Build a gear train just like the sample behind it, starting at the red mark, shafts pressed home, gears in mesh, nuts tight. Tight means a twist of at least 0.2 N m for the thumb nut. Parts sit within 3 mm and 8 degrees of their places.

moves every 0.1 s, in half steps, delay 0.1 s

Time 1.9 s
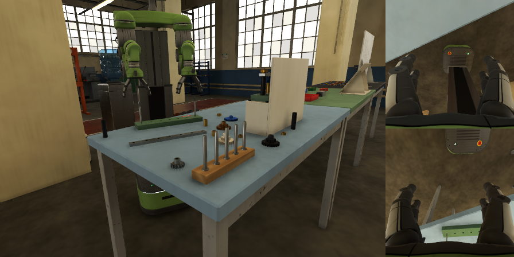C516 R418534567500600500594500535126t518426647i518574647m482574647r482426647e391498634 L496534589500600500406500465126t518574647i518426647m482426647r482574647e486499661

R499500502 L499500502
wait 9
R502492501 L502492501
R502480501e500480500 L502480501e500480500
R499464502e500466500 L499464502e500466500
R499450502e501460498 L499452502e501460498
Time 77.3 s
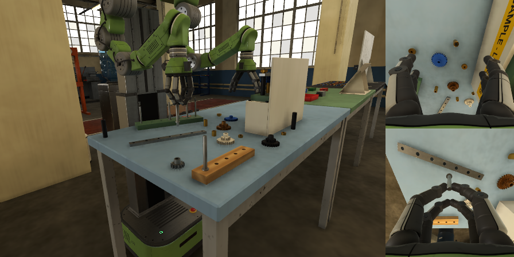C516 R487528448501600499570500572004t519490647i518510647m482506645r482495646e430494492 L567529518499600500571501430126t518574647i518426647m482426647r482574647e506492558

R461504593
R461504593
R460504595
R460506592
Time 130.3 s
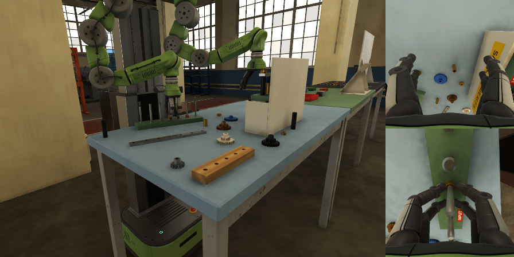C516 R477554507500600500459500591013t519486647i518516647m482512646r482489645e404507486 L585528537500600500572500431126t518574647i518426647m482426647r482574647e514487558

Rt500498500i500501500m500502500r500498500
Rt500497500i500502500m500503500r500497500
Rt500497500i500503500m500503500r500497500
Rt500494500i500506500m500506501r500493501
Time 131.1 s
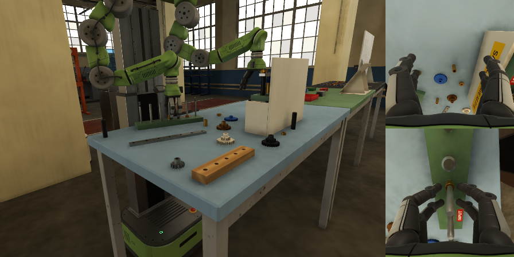C516 R477554507500600500459500591029t519477647i518523647m482522647r482478646e404507486 L585528537500600500572500431126t518574647i518426647m482426647r482574647e514487558

Rm500501500
R497496500m500501500
R497486500
R499474502
R499458502
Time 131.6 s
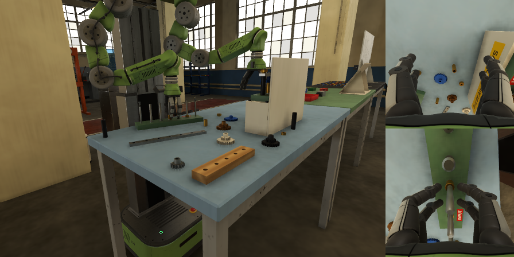C516 R477551507500600500459500591029t519477647i518523647m482523647r482478646e405506486 L585528537500600500572500431126t518574647i518426647m482426647r482574647e514487558

R499444502
R499434502
R500432500
R507436498
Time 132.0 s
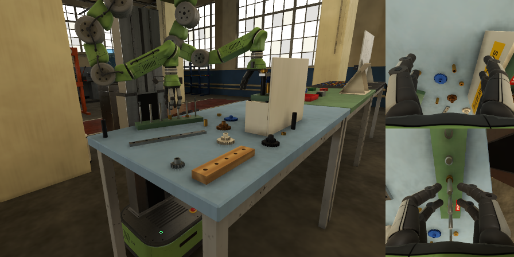C516 R477538507500600500459500591029t519477647i518523647m482523647r482478646e407501486 L585528537500600500572500431126t518574647i518426647m482426647r482574647e514487558

R522444494
R549466484
R573490474
R587502469
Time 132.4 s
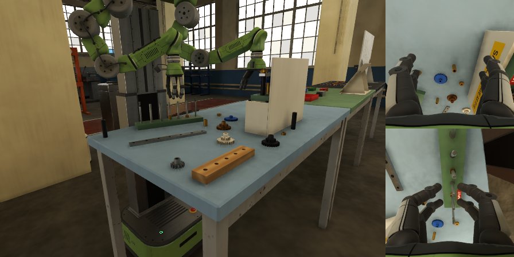C516 R485530504500600500459499591029t519477647i518523647m482523647r482478646e416495491 L585527537500600500572500431126t518574647i518426647m482426647r482574647e514487558

R590510469
R584532470
R575554473
R568564475
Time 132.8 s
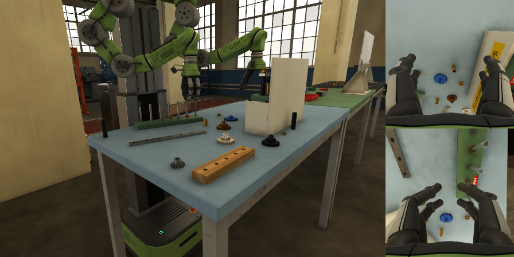C516 R505537497498600501458499591029t519477647i518523647m482523647r482478646e433499493 L585528537500600500572500431126t518574647i518426647m482426647r482574647e514487558

R563564475
R554558480
R542554486
R529542491
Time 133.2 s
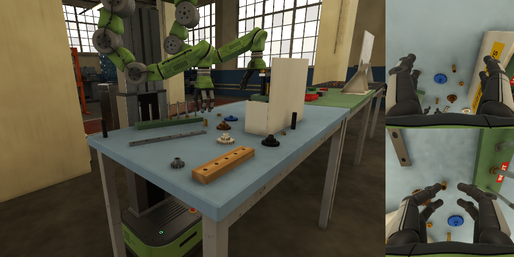C516 R517550493499600500459499591029t519477647i518523647m482523647r482478646e443505493 L585528537500600500572500431126t518574647i518426647m482426647r482574647e514487558

R516532495
R506516499
R500504500
R497500500498500499500
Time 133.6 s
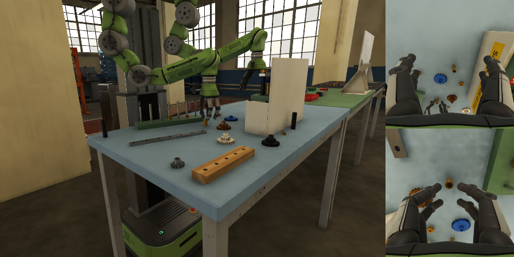C516 R520554492499600500459500591029t519477647i518523647m482523647r482478646e444507493 L585528537500600500572500431126t518574647i518426647m482426647r482574647e514487558

R497500500
hold
hold
R498506499
R498514499501500498500
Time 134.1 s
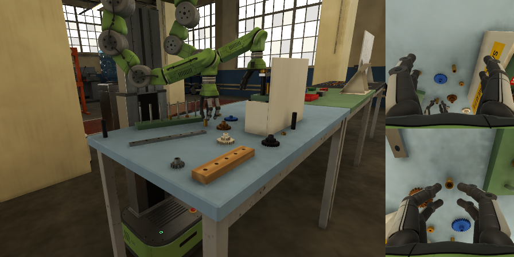C516 R520555492499600499459500591029t519477647i518523647m482523647r482478646e444507493 L585528537500600500572500431126t518574647i518426647m482426647r482574647e514487558

R497516500
R497514500501502498500
R497508500
hold
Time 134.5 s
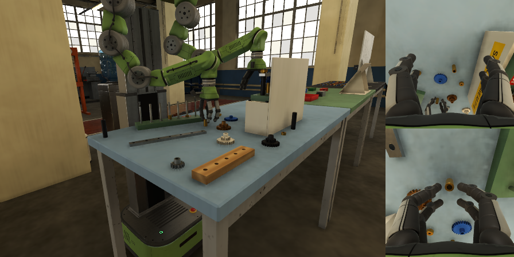C516 R520558492500600500459500591029t519477647i518523647m482523647r482478646e444508493 L585528537500600500572500431126t518574647i518426647m482426647r482574647e514487558

hold
hold
R496500499t500504500i500496500m500497500r500502501
Rt500506500i500494500m500495500r500504501
Rm500495500r500504500
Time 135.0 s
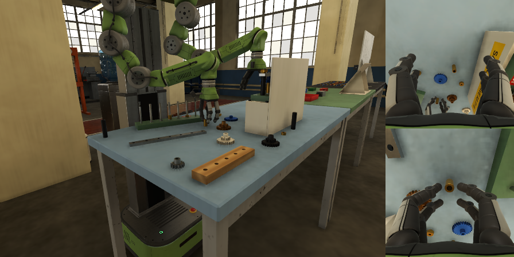C516 R520558492500600500459500591022t519481647i518519647m482520647r482480647e443508493 L585528537500600500572500431126t518574647i518426647m482426647r482574647e514487558

Rt500506500i500494500m500495500r500506500
Rm500495500r500506500
Rt500504498i500494498m500495498r500506498
Rt500507497i500489495m500490496r500510496
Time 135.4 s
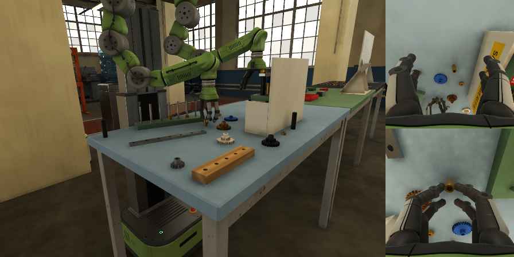C516 R520558492500600500459500591014t519485647i518515647m482514646r482486646e443508493 L585528537500600500572500431126t518574647i518426647m482426647r482574647e514487558

Rt500508497i500488495m500490496r500510496
Rt500508497i500488495m500492497r500508497
Rt500510496i500487495m500494498r500507497
Rt500508497i500488496m500497499r500503499
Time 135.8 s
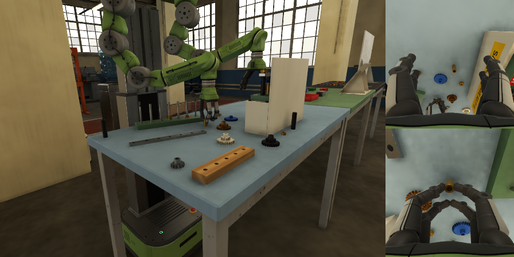C516 R520558492500600500459500591012t519486646i518514646m482507643r482494643e443508493 L585528537500600500572500431126t518574647i518426647m482426647r482574647e514487558

Rt500507497i500490496m500499499r500501499
Rt500506498i500491497m500501500r500499500
R497496500t500505498i500492497r500498500
R498488499m500501501r500499501
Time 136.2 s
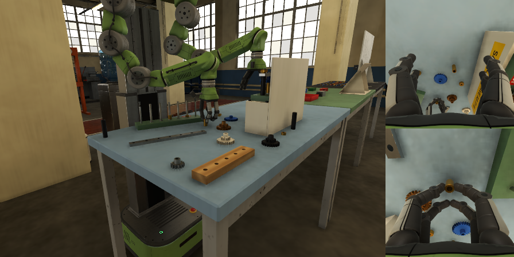C516 R520557492500600500459500591012t519486646i518514646m482508643r482492643e443508493 L585528537500600500572500431126t518574647i518426647m482426647r482574647e514487558

R498480499
R497474500t500506498r500501500
R494472501
R489472502
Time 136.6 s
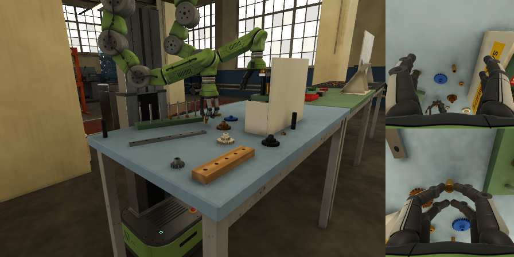C516 R519552492500600500459500591013t519486646i518514646m482508644r482493644e444507493 L585528537500600500572500431126t518574647i518426647m482426647r482574647e514487558

R482470504
R471462506t500505498i500493498m500501500r500499500
R460454508i500494498r500498501
R448442509t499504498
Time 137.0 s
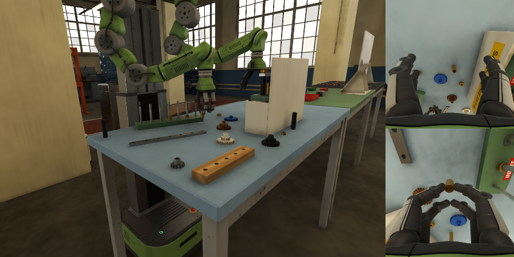C516 R514545493501600500459500591013t519486646i518514646m482509644r482492644e439505493 L585528537500600500572500431126t518574647i518426647m482426647r482574647e514487558

R437434511
R431428514t500505498
R427430516t500506498i500491497m500498500r500502499
R418448517t500508497i500489496m500496499r500504498
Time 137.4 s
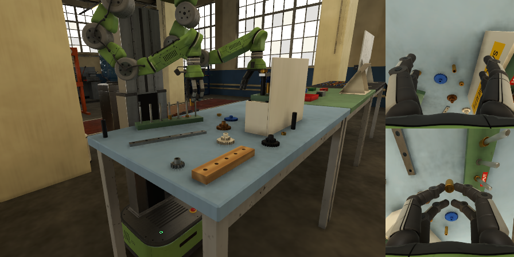C516 R500530496501600500460500591013t518486646i518514646m482509644r482491644e427496493 L585528537500600500572500431126t518574647i518426647m482426647r482574647e514487558

R407470519
R403486518r500503499
R403496518t500507498r500502500e404468482 Le500502500
R411502517i500490497m500499500r500501500e417480478
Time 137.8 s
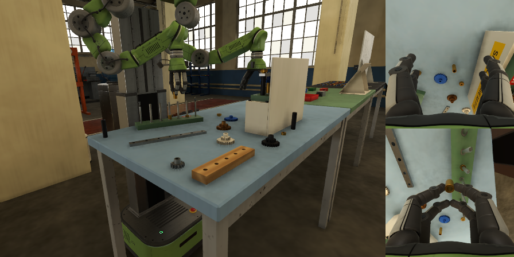C516 R478525500501600500459500591012t518486646i518514646m482507644r482493644e408490490 L585527537500600500572500431126t518574647i518426647m482426647r482574647e514487558

R425504514t500506498i500491497m500501500r500500501
R446506510t500505498i500493497m500502500r500499500
R462508507t500504499i500494498m500503501r500497501
R479508505t500503499i500496498m500504501r500496501
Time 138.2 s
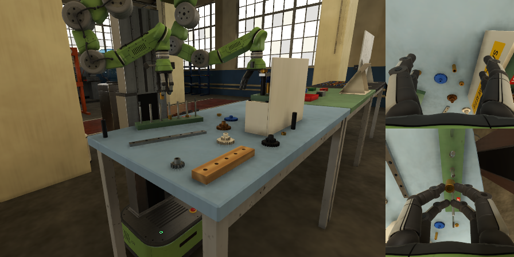C516 R467527501501600500459500591013t518486647i518515647m482509644r482492644e397491485 L585528537500600500572500431126t518574647i518426647m482426647r482574647e514488558

Ri500496499r500496501
Rt500503499m500503501r500497501
Rm500501501
Rt500504499i499494498m500499500r500501500
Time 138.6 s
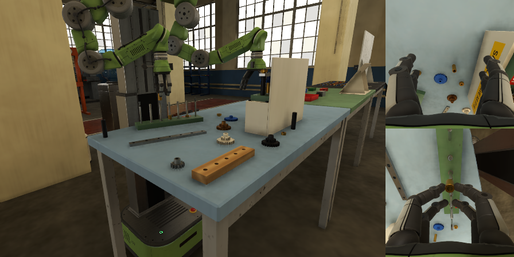C516 R467527501500600500459500591013t518486647i518515647m482512645r482489645e396491485 L585528537500600500572500431126t518574647i518426647m482426647r482574647e514488558

hold
Ri499493498
R498502503i499494498
R495504506t500503499i499495499m500501501r500499501
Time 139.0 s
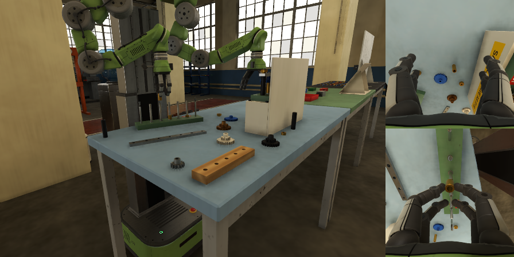C516 R467527502500600500459500591013t518486647i518515647m482511645r482490645e396491485 L585528537500600500572500431126t518574647i518426647m482426647r482574647e514488558

R496506505i499497499m500502501r500498501
R496508502t500502499i499497499
R497508500i499497499m500502500r500498500
Ri499497499
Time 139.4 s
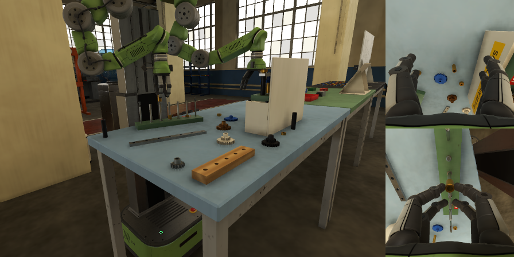C516 R467529502500600500459500591014t518485647i518515647m482513646r482488646e396493484 L585528537500600500572500431126t518574647i518426647m482426647r482574647e514488558

R500502500i499497499r500498500
Ri499497499r500499500
Rt500504499i499495498m500498500r500501500
Ri499493497m500497499r500503499
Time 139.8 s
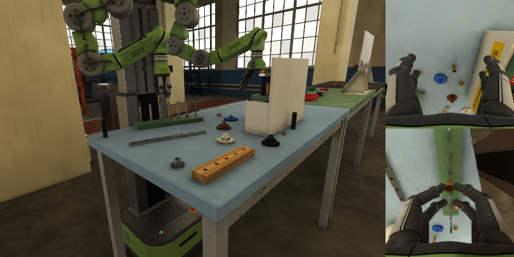C516 R467529502500600500459500591014t518485647i518515647m482514646r482487646e396493485 L585528537500600500572500431126t518574647i518426647m482426647r482574647e514488558

Rt500505498i499493497m500496499r500504499
Rt500504498i499494498m500498499r500502499
Ri499496499m500501500
Rt500503499i499496499m500502501r500498501
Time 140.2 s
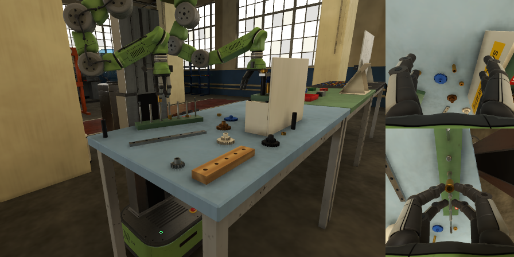C516 R467529502500600500459500591013t518486647i518515647m482511645r482490645e396493485 L585528537500600500572500431126t518574647i518426647m482426647r482574647e514488558

Ri499495499m500501501r500499501
Rt500504499i499493498m500499500r500501500
R498500499i499494498r500501500
R498502499t500504499i499495498m500500499r500500499
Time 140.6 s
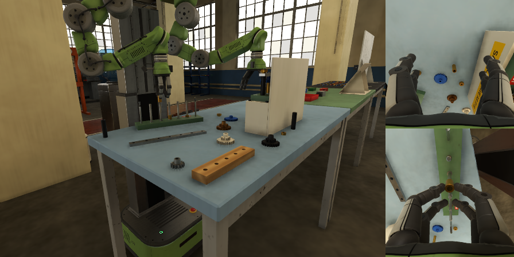C516 R467529502500600500459500591013t518486647i518515647m482511645r482489645e396493485 L585528537500600500572500431126t518574647i518426647m482426647r482574647e514488558

R500506500t500503499i499496499m500501500r500498500
R499506502i499497499m500502501
R499506502t500502499i499497499m500502501r500498501
R499508502i499497499m500502501
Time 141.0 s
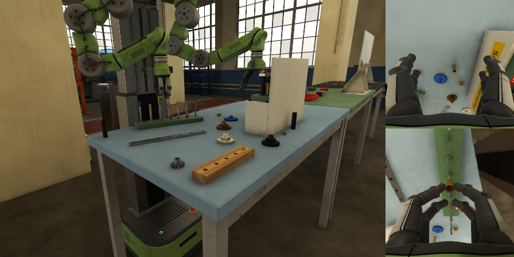C516 R467531502500600500459500591014t518486647i518515647m482513646r482488645e396494485 L585528537500600500572500431126t518574647i518426647m482426647r482574647e514488558

R499510502i499497499r500499501
R498516499i499497499
R498524499i499497499
R497532500i499497499
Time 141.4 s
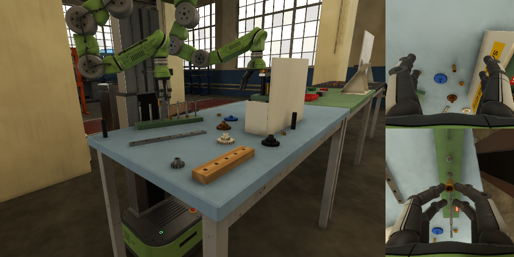C516 R467535502500600500459500591014t518485647i518515647m482514646r482487646e395497485 L585528537500600500572500431126t518574647i518426647m482426647r482574647e514488558

R497536500i499497499
R497540500i499497499
R499540502
R499538502
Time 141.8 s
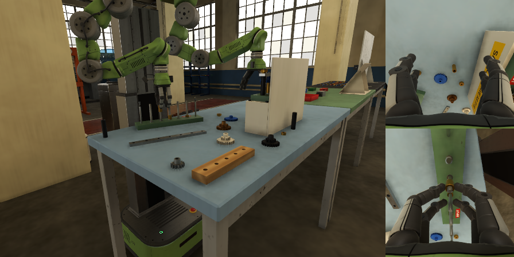C516 R467544502500600500459500591014t518485647i518515647m482514646r482487646e394501484 L585528537500600500572500431126t518574647i518426647m482426647r482574647e514488558

R497536500
R498532499
R499524502
R499512502
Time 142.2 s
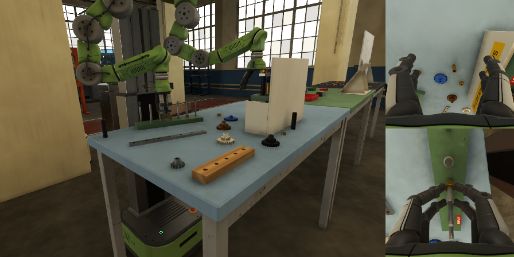C516 R466550502500600500459500591014t518485647i518515647m482514646r482487646e393503484 L585528537500600500572500431126t518574647i518426647m482426647r482574647e514488558

Ri499496499
Ri499496499
Ri499496499
Ri499496499
Ri499496499
Ri499497499
Rt500501500i500499500
Rt500499500i500501500r500499500
Rt500498500i500502500m500502500r500498500
